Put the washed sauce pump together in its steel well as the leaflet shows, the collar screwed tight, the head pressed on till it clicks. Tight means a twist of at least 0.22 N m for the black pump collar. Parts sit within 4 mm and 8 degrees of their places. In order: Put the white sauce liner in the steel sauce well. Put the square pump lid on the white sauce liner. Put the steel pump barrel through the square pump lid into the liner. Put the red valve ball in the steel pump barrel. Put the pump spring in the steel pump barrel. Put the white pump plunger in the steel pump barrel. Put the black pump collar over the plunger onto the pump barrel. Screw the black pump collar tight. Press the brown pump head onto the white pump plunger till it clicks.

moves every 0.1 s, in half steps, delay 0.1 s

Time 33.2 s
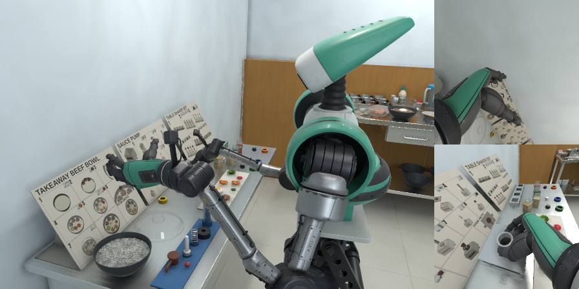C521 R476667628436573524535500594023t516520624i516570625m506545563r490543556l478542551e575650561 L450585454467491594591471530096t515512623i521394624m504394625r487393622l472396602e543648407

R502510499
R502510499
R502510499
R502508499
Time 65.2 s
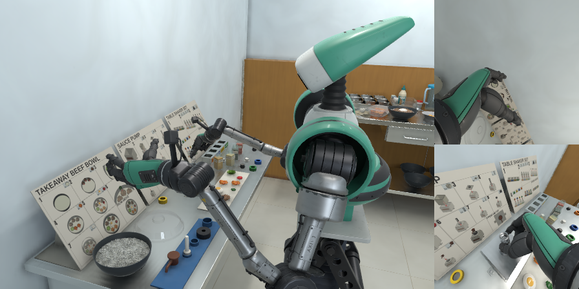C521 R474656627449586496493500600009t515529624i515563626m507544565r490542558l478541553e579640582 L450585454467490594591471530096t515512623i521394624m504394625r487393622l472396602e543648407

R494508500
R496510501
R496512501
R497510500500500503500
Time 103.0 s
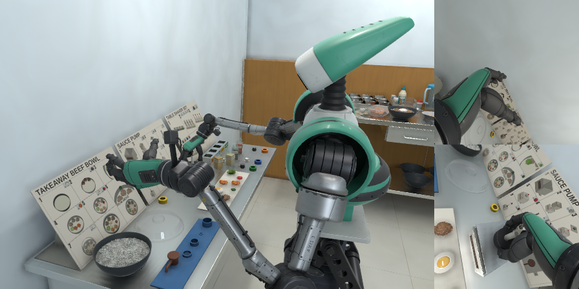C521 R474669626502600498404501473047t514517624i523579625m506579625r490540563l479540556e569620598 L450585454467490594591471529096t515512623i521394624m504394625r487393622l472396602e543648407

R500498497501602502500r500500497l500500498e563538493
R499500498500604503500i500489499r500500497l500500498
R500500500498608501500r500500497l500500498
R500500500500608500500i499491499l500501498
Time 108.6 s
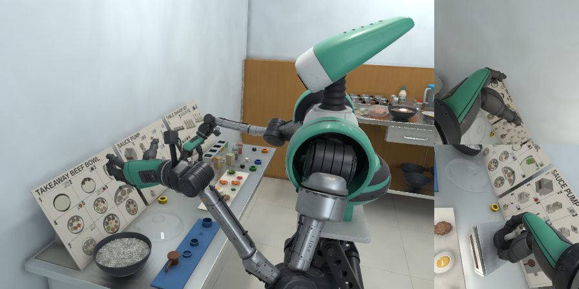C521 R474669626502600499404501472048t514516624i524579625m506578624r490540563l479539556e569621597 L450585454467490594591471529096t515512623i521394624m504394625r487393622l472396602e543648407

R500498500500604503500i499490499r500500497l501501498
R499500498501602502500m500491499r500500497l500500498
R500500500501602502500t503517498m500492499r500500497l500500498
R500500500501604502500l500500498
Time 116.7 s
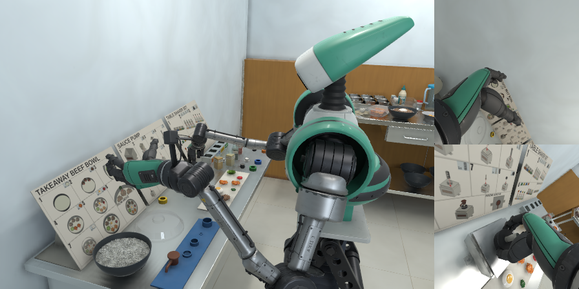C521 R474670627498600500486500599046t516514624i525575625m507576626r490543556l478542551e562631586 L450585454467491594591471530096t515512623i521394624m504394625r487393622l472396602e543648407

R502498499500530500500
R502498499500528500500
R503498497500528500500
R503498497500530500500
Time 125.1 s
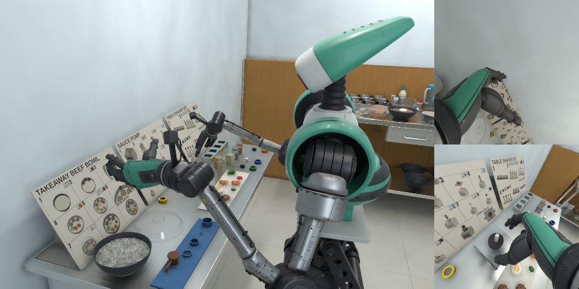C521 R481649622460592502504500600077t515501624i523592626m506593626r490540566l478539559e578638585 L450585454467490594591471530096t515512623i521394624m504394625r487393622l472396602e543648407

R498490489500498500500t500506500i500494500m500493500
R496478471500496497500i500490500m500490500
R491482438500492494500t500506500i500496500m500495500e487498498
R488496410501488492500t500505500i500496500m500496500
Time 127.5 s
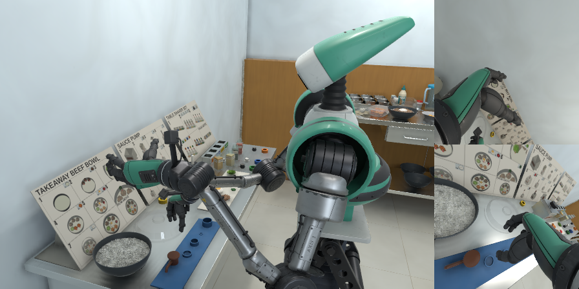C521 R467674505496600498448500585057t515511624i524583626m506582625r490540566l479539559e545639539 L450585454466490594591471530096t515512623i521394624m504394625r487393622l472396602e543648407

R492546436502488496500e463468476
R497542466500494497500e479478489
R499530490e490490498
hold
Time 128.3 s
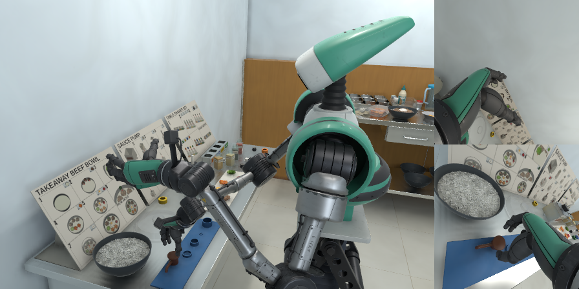C521 R466684493499600500442500581057t515511624i524583626m506582625r490540566l479539559e539634535 L450585454467490594591471530096t515512623i521394624m504394625r487393622l472396602e543648407

R504538499499498498500t500511499i500495499m500495499r500500498l500500499e492492507
R503536500t500502500i500499500m500499500r499500500l500501500e492492507
R501536502t500498500r500500501l500500501e493490504
R500532503i500501500r500500501l500500501e491490502
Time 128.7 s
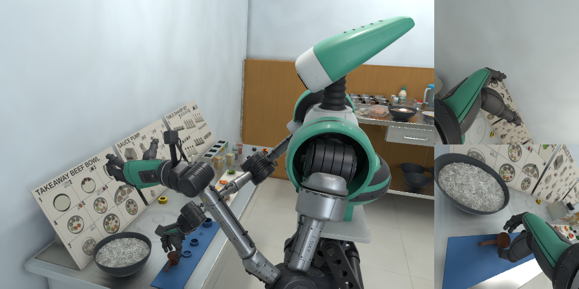C521 R467692492500600499441501580047t515517624i524580625m506579625r490540566l479539559e537632536 L450585454467490594591471530096t515512623i521394624m504394625r487393622l472396602e543648407

R500516500m500501500e493492501
hold
R500500500
hold
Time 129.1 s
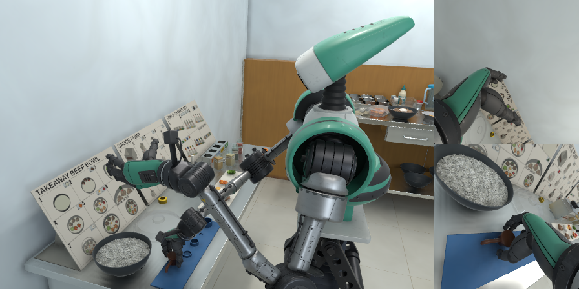C521 R467696492500600499441501580051t515514624i524580625m506580625r490540566l479539560e537631536 L450585454467490594591471530096t515512623i521394624m504394625r487393622l472396602e543648407

Rt500503500i500497500m500497500
Rt500505500i500495500m500495500
Rt500505500
Rt500504500i500495500m500495500
Rt500504500i500495500m500495500
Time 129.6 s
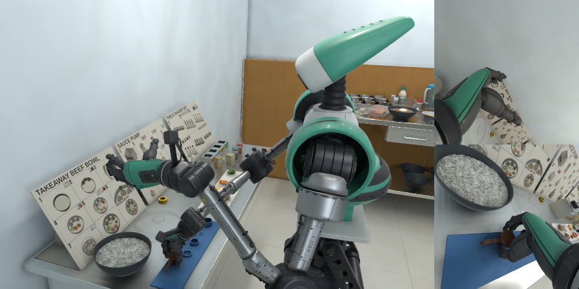C521 R467696492500600499441501580041t515519624i524575625m506575625r490540566l479539560e537631536 L450585454467490594591471530096t515512623i521394624m504394625r487393622l472396602e543648407

Ri500496500m500495500
Rt500503500i500496500m500495500
Rt500504500i500496500m500495500
Ri500496500m500495500
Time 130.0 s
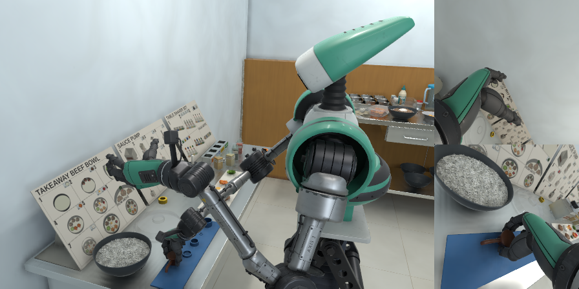C521 R467696492500600499441501580031t515523624i524569625m506568625r490540566l479539560e537631536 L450585454467490594591471530096t515512623i521394624m504394625r487393622l472396602e543648407

Rt500504500i500496500m500495500
Rt500499500i500496500m500501500
Ri500495500m500501500
Rt500504499i500499500m500497499
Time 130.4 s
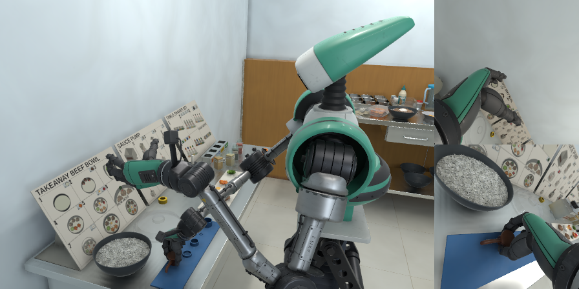C521 R467696492500600499441501580029t515522624i524565626m506567625r490540566l479539560e537631536 L450585454467490594591471530096t515512623i521394624m504394625r487393622l472396602e543648407

Rt500511498i500498499m500494498r500501498l500500498
Rr500500497l501500497
Rm500496499r500500497
Rt501509498i499496499m500495498r500500497l501501497
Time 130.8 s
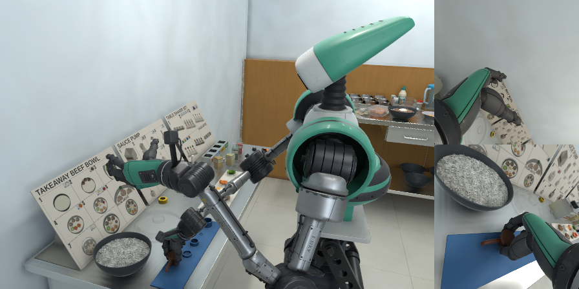C521 R467696492500600499441501580026t515525624i524565625m506566625r490540564l479539557e537631536 L450585454467490594591471530096t515512623i521394624m504394625r487393622l472396602e543648407

Rt501510498m500494498r500500497
Rr500500497l500500498
Rr500500497l500500498
Rt501511498l500500498
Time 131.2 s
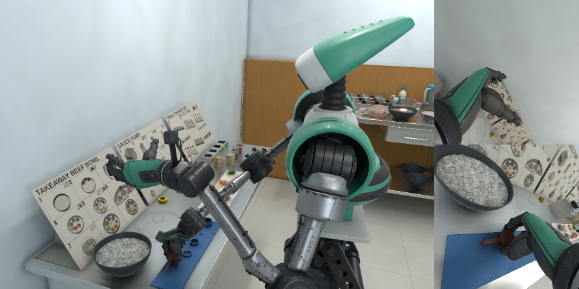C521 R467696492500600499441501580026t516525624i524565625m506566625r490540560l479540554e537631536 L450585454467490594591471530096t515512623i521394624m504394625r487393622l472396602e543648407

Ri499495499r500501497l500501498
R500494500l500501498
R501476507500498500500m500493498e490488522
R501456520500494500500r499501499l500501499
R502444548500482500500t500512497l500501499
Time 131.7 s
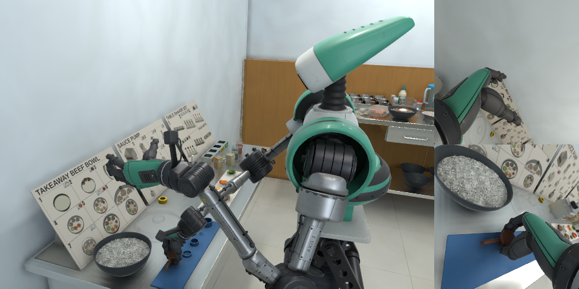C521 R467692493500600499440501580026t516525624i523565625m507566625r490541557l479541552e535630541 L450585454467490594591471530096t515512623i521394624m504394625r487393622l472396602e543648407

R503444577500472500500t500514496i499494498m499492497r500501499
R506452598500466500500r500501499
R507460605500466500500t501513497
R507464605500466500500r500501499
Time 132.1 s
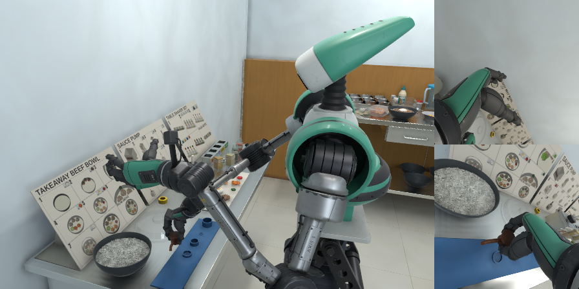C521 R468682510499600499425500566025t516526624i523565625m506566625r490542556l478542551e540628565 L450585454467490594591471529096t515512623i521394624m504394625r487393622l472396602e543648407

R507464605500464500500e545464615
R507464605502464499500e549456608
R507464605500464497500e557452599
R507466605499466498500e564450588
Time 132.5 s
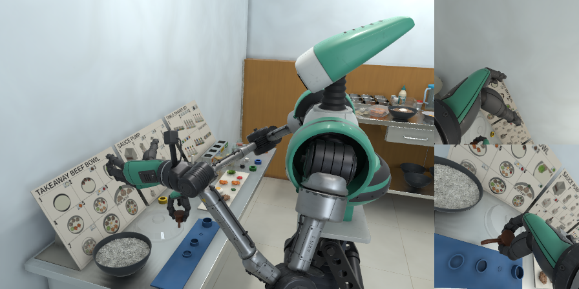C521 R469675529499600500412499548025t516526624i523565625m506566625r490543556l478542551e547622582 L450585454467490594591471529096t515512623i521394624m504394625r487393622l472396602e543648407

R506466607500466500500
R506464607500466500500
R507464605500464500500
R507466605500464500500
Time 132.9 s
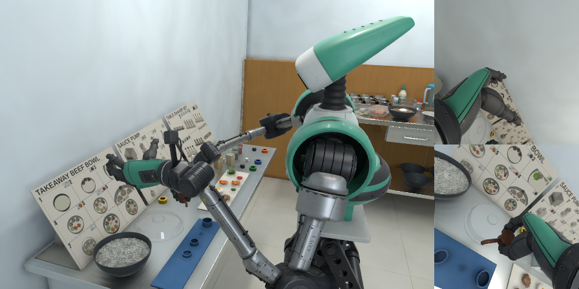C521 R470668551500600500403500524025t516526624i523565625m506566625r490543556l478542551e560611599 L450585454467490594591471529096t515512623i521394624m504394625r487393622l472396602e543647407

R506466607500464500500
R506464607498466501500
R507464605498466501500
R507466605500464500500
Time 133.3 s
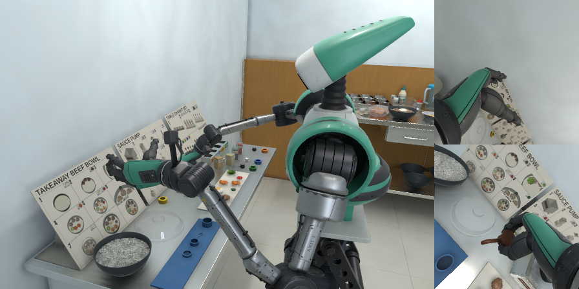C521 R471661573499600500400499498025t516525624i523565625m506566625r490543556l478542551e573601607 L450585454467490594591471529096t515512623i521394624m504394625r487393622l472396602e543647407

R506466607500464500500
R507466605500464500500
R507466605500464500500
R507466605502464499500t500513497
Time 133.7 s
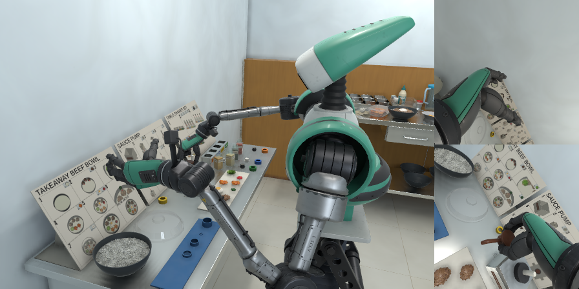C521 R473653597499600500405499470025t516525624i523565625m506566625r490543556l478542551e579596610 L450585454467490594591471530096t515512623i521394624m504394625r487393622l472396602e543647407

R506468604502464499500
R505478600500466500500e455498491
R504490590500468500500
R504508563500478500500
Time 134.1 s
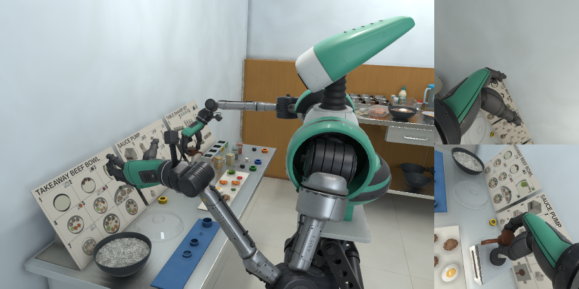C521 R474648619499600500415499447025t515525624i523565625m506566625r490543556l478542551e571596608 L450585454467490594591471530096t515512623i521394624m504394625r487393622l472396602e543648407

R504522531500488500500
R502520511
hold
hold
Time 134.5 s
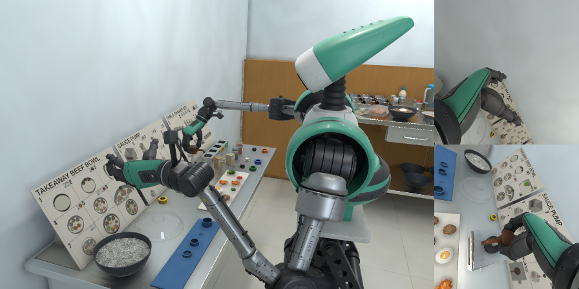C521 R474651625499600499420499440025t515525624i523565625m506566625r490543556l478542551e567597607 L450585454467491594591471530096t515512623i521394624m504394625r487393622l472396602e543648407

R500500500502500499500
hold
R500498500
R500500500
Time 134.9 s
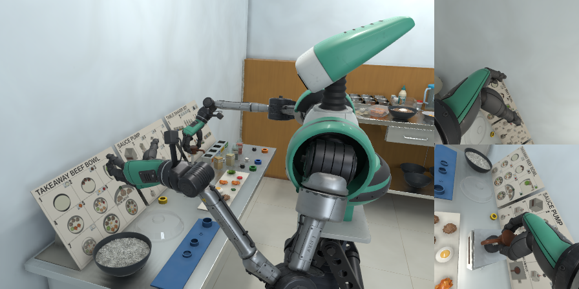C521 R474651625500600500420500440025t515525624i523565625m506566625r490543556l478542551e566597607 L450585454467490594591471530096t515512623i521394624m504394625r487393622l472396602e543648407

R500504500500502500500
R499508498
R499510498500502500500
R497512500
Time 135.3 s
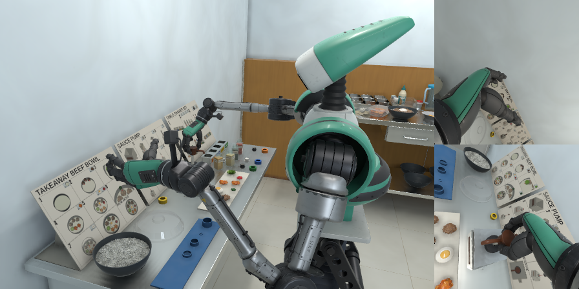C521 R474652625500600500419500441025t515525624i523565625m506566625r490543556l478542551e566598606 L450585454467490594591471530096t515512623i521394624m504394625r487393622l472396602e543648407

R498512501
R500510500
R502510499
R502510499
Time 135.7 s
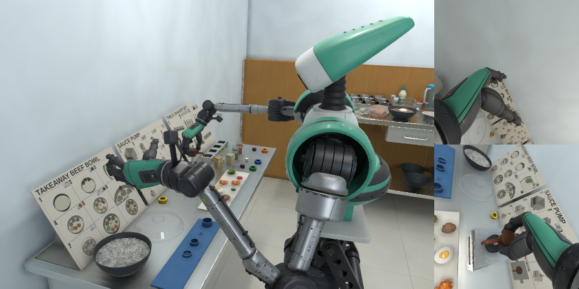C521 R474654625500600500419499441025t515525624i523565625m506566625r490543556l478542551e566599606 L450585454467490594591471530096t515512623i521394624m504394625r487393622l472396602e543648407

R501510502
R501508502
R500498500
hold
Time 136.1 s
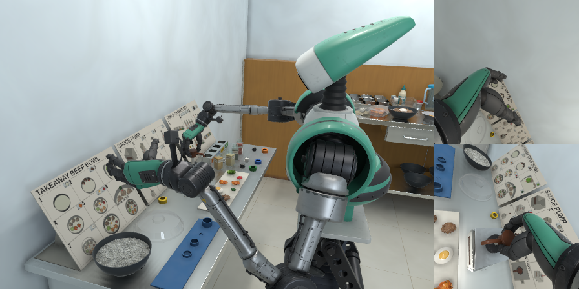C521 R474655625499600500419499441025t515525624i523565625m506566625r490543556l478542551e566599606 L450585454467490594591471530096t515512623i521394624m504394625r487393622l472396602e543648407

hold
hold
hold
hold
R500500500t500520495i499492498m500489496
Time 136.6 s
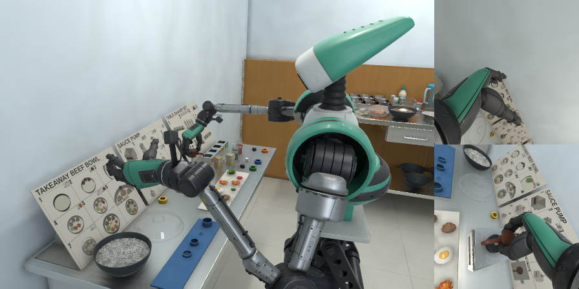C521 R474655625500600500419500441025t515525624i523565625m506566625r490543556l478542551e566599606 L450585454467490594591471530096t515512623i521394624m504394625r487393622l472396602e543648407

R500504500t500521494i499491498
R500506500500502500500t500522493i499490497m500488495
R500508500m500487495
R501514502t501522494
